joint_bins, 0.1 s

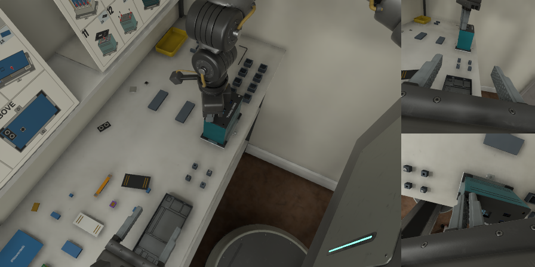R joints 94 24 -113 115 -69 -5 -37, 445 -169 964, 0 0 -100, 60 -80 0, 6. L joints 52 60 -103 114 7 25 -135, 381 135 983, 12 -98 -14, -99 -12 0, 84. Torso joints 834. Base. Camera 239 205 1585, 27 -43 -86, -83 -56 2

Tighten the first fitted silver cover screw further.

128 128 128 128 128 128 128 1 128 128 128 128 128 128 128 194 128 128 128 128
